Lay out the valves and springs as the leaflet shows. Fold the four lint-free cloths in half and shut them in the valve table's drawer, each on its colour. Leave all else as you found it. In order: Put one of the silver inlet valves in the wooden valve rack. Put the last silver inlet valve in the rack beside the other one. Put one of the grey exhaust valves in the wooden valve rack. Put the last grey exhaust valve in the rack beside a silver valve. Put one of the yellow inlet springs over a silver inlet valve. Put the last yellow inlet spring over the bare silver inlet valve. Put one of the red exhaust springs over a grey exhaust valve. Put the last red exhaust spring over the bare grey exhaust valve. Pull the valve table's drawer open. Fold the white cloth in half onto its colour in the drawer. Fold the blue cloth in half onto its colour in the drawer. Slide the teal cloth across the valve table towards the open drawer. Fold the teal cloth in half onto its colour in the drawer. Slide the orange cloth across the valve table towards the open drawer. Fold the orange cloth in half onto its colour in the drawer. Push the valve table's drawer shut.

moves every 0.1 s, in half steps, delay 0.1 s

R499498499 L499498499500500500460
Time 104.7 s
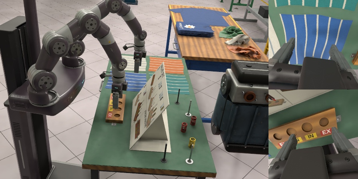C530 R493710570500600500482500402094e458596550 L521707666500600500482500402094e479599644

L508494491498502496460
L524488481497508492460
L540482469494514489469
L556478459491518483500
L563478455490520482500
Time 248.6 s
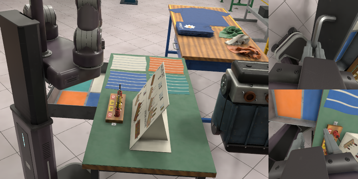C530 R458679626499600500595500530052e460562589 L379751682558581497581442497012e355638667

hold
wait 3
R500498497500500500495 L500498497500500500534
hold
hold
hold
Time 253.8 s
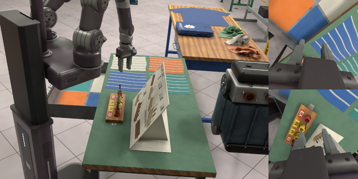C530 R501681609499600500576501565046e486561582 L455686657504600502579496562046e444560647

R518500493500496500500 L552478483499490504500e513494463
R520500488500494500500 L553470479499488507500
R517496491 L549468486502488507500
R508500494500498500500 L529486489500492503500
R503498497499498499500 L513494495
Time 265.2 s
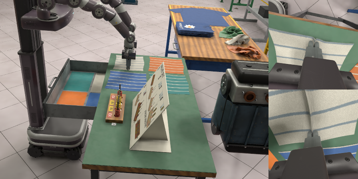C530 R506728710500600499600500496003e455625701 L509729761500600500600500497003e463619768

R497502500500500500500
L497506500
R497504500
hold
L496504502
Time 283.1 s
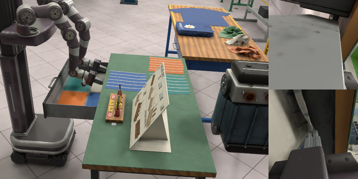C530 R468750690593536498536407499002e408661689 L471750740594535498535406499002e424662738

R479510499505498513500 L480508500496502513500
R480508500506496511500 L477508500496502513500
R479508499505496513500 L475506501497502514500
R479508499505496513500 L476506499496504513500
R479506499505498513500 L479506499497504511500
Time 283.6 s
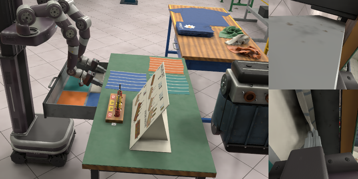C530 R462753689588547501547412497002e409657688 L465753740588547495547412501002e425659738

R479506502505498513500 L480504500497502511500
R479506502505496513500 L480504500496502513500
R479506502505496513500 L479506499496502513500
R479504502505498513500 L479506499497502514500
R479504502505498513500 L477506500497502514500
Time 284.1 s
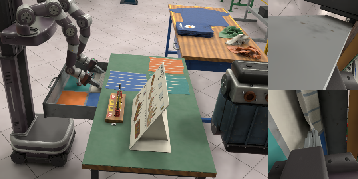C530 R457755690582557506557418494002e410653687 L460755740582556492556418502002e426656740

R480504500505496513500 L476506502499502513500
R480504500505496513500 L479506502497502511500
R483504500504498510500 L483506500497502511500
R484504502503498508500 L487504502497502509500
R489502503503498506500 L490500502499502504500
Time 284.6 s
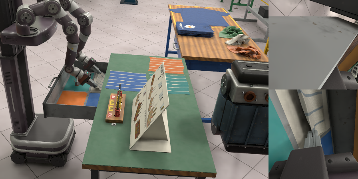C530 R451757690575566511567426492002e412650685 L454757740574566489566425503002e428653742

L493500502500500503500
hold
hold
hold
hold
R497488500499502501500 L497490500501500501500
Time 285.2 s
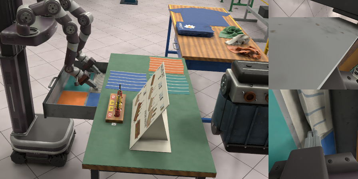C530 R450757690573567512568427492002e412650685 L453757741573567488568426503002e428653742

R493476499494502503500 L493478502503500503500e510482493
R490468499492504503500 L489468500506500503500e514470483
R489464497492504503500 L486462497506498503500
R487460499494502503500 L486458497503498503500
R483460500497502503500 L486456497503500503500
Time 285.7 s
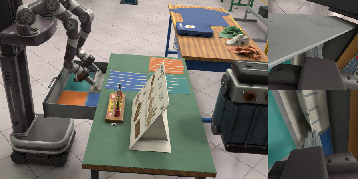C530 R449751690572569507569428494002e412642688 L451751741572569491569428501002e430646738

R479460499 L482458499
R477458500 L479460499
R477460500500500503500 L479460499499500501500
R480460500 L480460500
R483462500 L482462499
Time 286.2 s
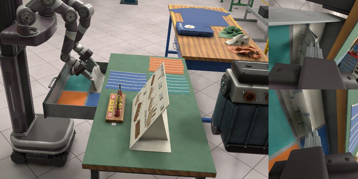C530 R443740690570571505571430494002e411631690 L446740740570570492571429500002e430636735

R486466500 L486464497500500500500
R490472499 L489470500
R493480499 L490480502
L494490500
R497496500
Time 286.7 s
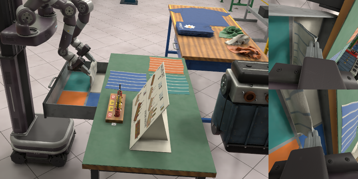C530 R440731690570571505571430494002e409622691 L442732740570571491571430500002e429629734

hold
hold
hold
hold
hold
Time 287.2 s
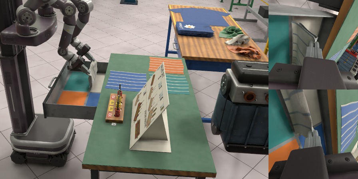C530 R440731690570571505571430494002e409622691 L443731740570571491571430500002e429629734

hold
hold
hold
hold
hold
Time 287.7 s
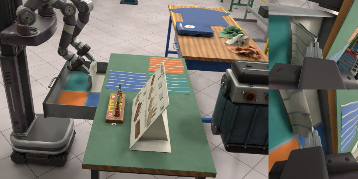C530 R440731690570571505571430494002e409622691 L443731740570571491571430500002e429629734

hold
hold
hold
hold
hold
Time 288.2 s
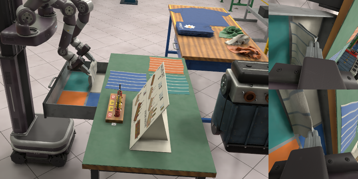C530 R440731690570571505571430494002e409622691 L443731740570571491571430500002e429629734

hold
hold
hold
hold
hold
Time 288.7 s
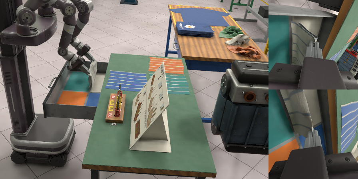C530 R440731690570571505571430494002e409622691 L443731740570571491571430500002e429629734

hold
hold
hold
R501506501 L503506503
R506514503497500500500 L506516506503498500500
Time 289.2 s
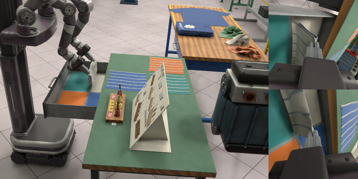C530 R440731690570571505571430494002e409623691 L443732740570571491571430500002e429629734

R514520503496500499500 L516522507506498500500
R523522502496502499500 L521524507
R528520499 L526520502501498499500
R530518498499500499500 L527516501
R531518497500500497500 L528514499501500499500
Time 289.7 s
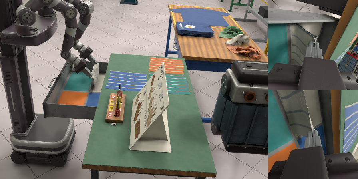C530 R445737690571571503571430496002e411628691 L448737742571570494571429500002e430633736

R530520498 L528516499501500499500
R528520499500500497500 L528518499500500497500
R524520501498500496500 L525520499501500496500
R523520500 L524522501501500496500
R524518498500500497500 L524522498500500497500
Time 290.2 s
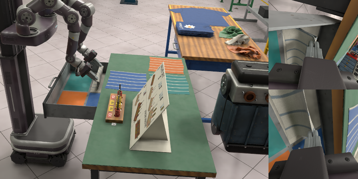C530 R454743690573569503569427496002e413634689 L456743741573569495569427499002e431637738

R527518498500500497500 L524520498500500497500
R527520498498502496500 L524518498500500497500
R525520499 L525520499500500497500
R527520501500500497500 L525520499500500497500
R527520501500500497500 L525520499500500497500
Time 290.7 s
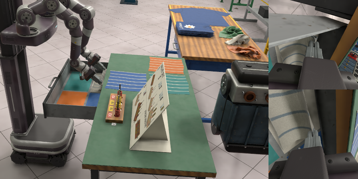C530 R461749690575567501567426496002e415642688 L463749741575566495566425499002e431643740

R524522498498500496500 L525520499501500496500
R527522498500500494500 L525520499501500496500
R527520498 L525518499500500494500
R523516500500500497500 L523518500
R521514501498500496500 L520518500500500497500
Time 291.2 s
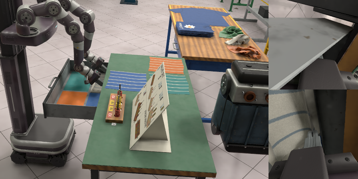C530 R469756689577564501564423496002e415650686 L471755741577564495564423499002e431650742

R516512501 L516512498500500497500
R511508500500500497500 L510508498500500497500
L506502500
hold
R497500500
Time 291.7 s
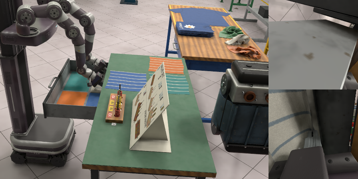C530 R474759689579562501562421497002e415655685 L475759741578562495562421499002e430654743

hold
hold
R499496499500500500515 L500496500500500500515
R500494497 L501494499
R501494499 L500496500
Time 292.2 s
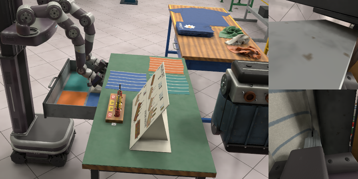C530 R474758689579561501561421496017e415655685 L476758741579562495562421499017e430654743

R503498500 L504496501
R501496501
R500496500 L501494499
L500494500
R497496500
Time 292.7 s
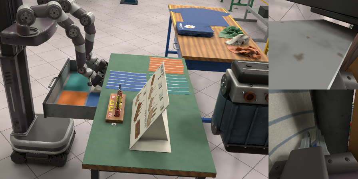C530 R474758689578562501562422497017e415654685 L477758741578562495562422499017e431653743

R494490500 L497492500
R492482500 L496482499
R489470500 L491474497
R487462499 L489470497
R482464499499500501500 L480470498501500501500
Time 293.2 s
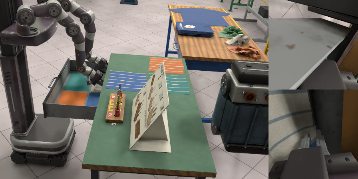C530 R473754689578562501562422496017e416650686 L476754741578562495562422499017e431650742

R472470501499500504500 L472470501500500503500
R467470499502500504500 L466470501499500504500
R467468499502500504500 L465470499500500506500
R468468502500500506500 L467468499500500506500
R469466503500500508500 L473464502500500506500
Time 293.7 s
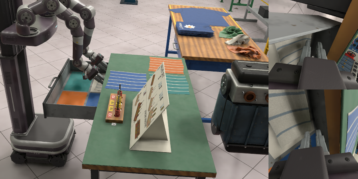C530 R465745689576565501565424496017e415637687 L467745740576565495565424499017e432639740

R472466501500500508500 L472464503500500508500
R470468496500500508500 L470466502500500508500
R470468499500500508500 L472466501500500508500
R472466501500498508500 L475468501500500508500
R477468503502498507500 L476470499499500507500
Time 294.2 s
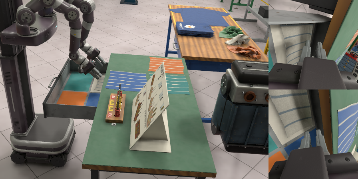C530 R458737689571570501570429496017e414627688 L460737741571570495570429499017e432629739

R480472503502500507500 L479472499499500507500
R482476502500500506500 L484478499500500506500
R484482502502500504500 L489486500
R492490500 L493492502500500503500
R497496500
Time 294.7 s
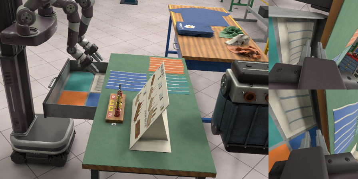C530 R452730690567574503574433496017e412618688 L456731741567574495574433499017e431621739

L497498500500500500500
hold
hold
R500496500506506503529 L500496500504506501529
R500492500511514505500 L500492500510512504500
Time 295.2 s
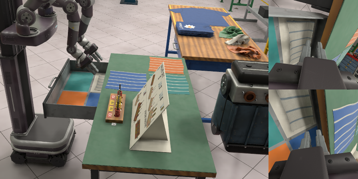C530 R452729690567575503575434496017e412617688 L455730741567574495574433499017e431620739

R500488500517520508500 L500488500516518507500
R500488500521524509500 L501486501520522508500
R501486501523528511500 L501484501521524507500
R503484500523528511500 L499482501520524508500
R503484500523528511500 L499482501520524508500
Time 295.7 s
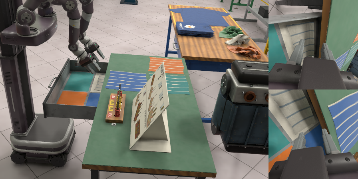C530 R453726690560580503576444467046e412611686 L456727741561579495576440473046e431612741

R500486500521528509500 L500482503520526508500
R500486500520528511500 L500482503519526510500
R503486500520528511500 L500484503517526508500
R504484501520530511500 L501484501517526508500
R504484501520530511500 L499484501517528508500
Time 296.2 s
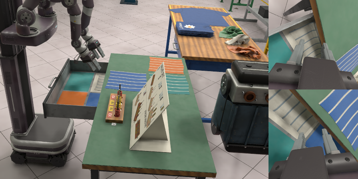C530 R454723690554584504567460437046e412605685 L456723742553584496570453445046e430604743

R503486500517528511500 L500484500516528507500
R503488500517528511500 L501486501516528507500
R503488500519530510500 L504488501516528507500
R504486501517530511500 L504488501516528507500
R506486500516530510500 L504488501514528508500
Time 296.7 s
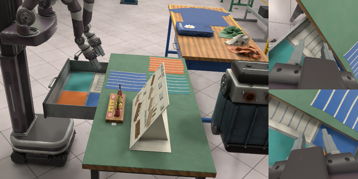C530 R455720690547588505551478417046e411602683 L457720742547588496556466424046e429600745

R506488500516530510500 L506488500514528508500
R506488500516530510500e497494492 L507488501514530505500
R508490500514530511500e497496492 L509488503514530505500
R508490500514530511500e500498494 L509490503513530507500
R510490501514530508500e503498494 L510492504511530505500
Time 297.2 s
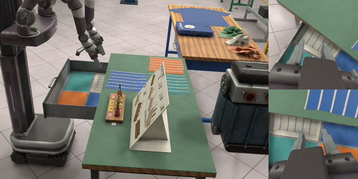C530 R457717690540592506526495404046e411599681 L459717742540591496534481408046e427595746

R508492500513530510500e504500496 L511490503511530505500
R510492501512532511500e506500497 L511490503511530505500
R508490500513532510500e504498498 L511490503511530505500
R510490501511530508500e516492498 L511490503511530505500e499496501
R511492503510530510500e527490504 L510490501511532505500e500496503
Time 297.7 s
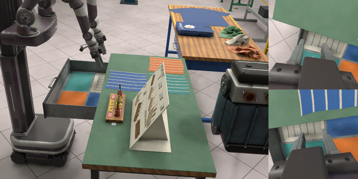C530 R460715690533594507496508400046e411598680 L463715743534594495506493400046e427593749

R510494504510530510500 L510490501511532505500
R511490505509530508500 L513490501511532505500
R510490504509532508500 L511492500509532505500
R510490504507532510500 L511492500509532505500
R509492503507530510500 L511492500509532505500
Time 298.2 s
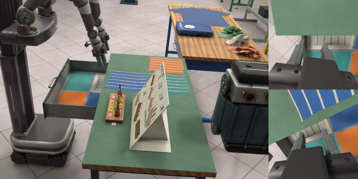C530 R464713691526596507463516408046e418595681 L466713743527596496473503404046e427591750

R510492501507530510500 L511492500509532505500
R510494501506530508500 L511494500509532505500
R511494503506532508500 L511496500509534505500
R513496504506532508500 L511496500509534505500
R513494504504530510500 L511496500507534507500
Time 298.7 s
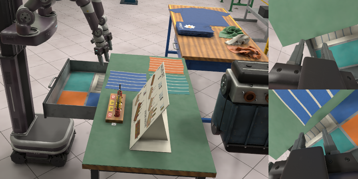C530 R467711692519598506436517425046e420596681 L470712743520598497444509418046e428592750

R510494504503530508500 L511496500506534506500
R510496504503530508500 L513496501506534506500
R511496505503530508500 L513496501506534506500
R510496504503530508500 L513498501506534506500
R510496504502532507500 L514496500506534506500
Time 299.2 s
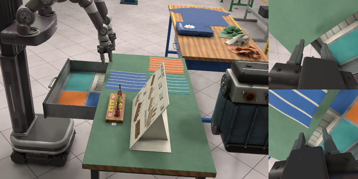C530 R471711693512599505418513444046e422598682 L473711743514599497422509439046e429594751

R513498504502532507500 L511496500506534506500
R511498505502530507500 L511496500506534506500
R510496504500530506500 L514496500504534504500
R511496505500530506500 L514498500503534506500
R511496505499532507500 L513496501503534506500
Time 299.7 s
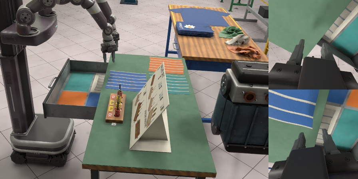C530 R474710694506600503404507471046e424602683 L477711743507600498405506468046e431598751

R511496503497530506500 L511496500503534506500
R510498504499528504500 L511494500504530504500
R509498503499526504500 L508496500504528504500
R504496501497520503500 L506496500502522504500
R501496501499514501500 L504498501500516503500
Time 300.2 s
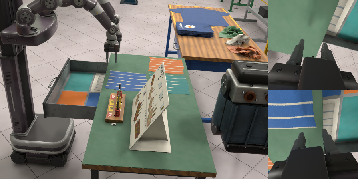C530 R478710696501600501400501499046e426606684 L481710744501600500400501498046e433602751

Re511500503
R500498500
Re510496501 Le500506500
hold
hold
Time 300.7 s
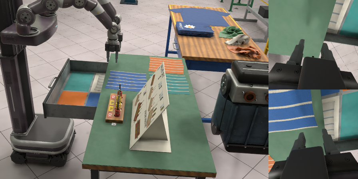C530 R478710696500600500400500505046e428605685 L481710744500600500400500505046e433603751

hold
B500499500
B503494500
B508483501
B513471502
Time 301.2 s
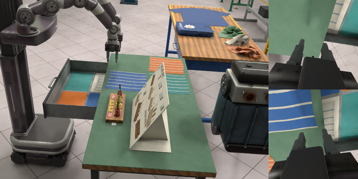C530 R479709695501600500400501505046e429606681 L482710743500600500400500505046e434603748

B518461503
B522453503
B524447504
B525444504
B526444504
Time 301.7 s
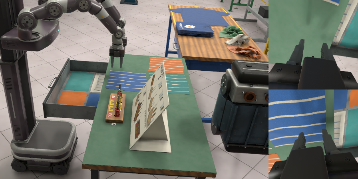C530 R488710674500600500400500504046e437606662 L491710722500600500400500504046e442603728

B525446503
B523450503
B519458503
B515468502
B510479501
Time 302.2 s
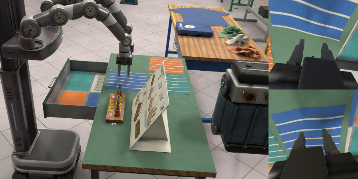C530 R500710646500600501400500503046e449605635 L502710694500600501400500503046e453603701

B504491501
hold
hold
hold
hold
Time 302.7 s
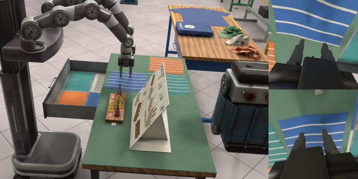C530 R502709643500600500400500502046e452605630 L504710691500600500400500502046e455603696

R498510496 L500508497
R497518497500502500500 L499520499500502500500
R497528500 L500530500
R497536500500504500500 L500536500500504500500
R494540500 L501538499
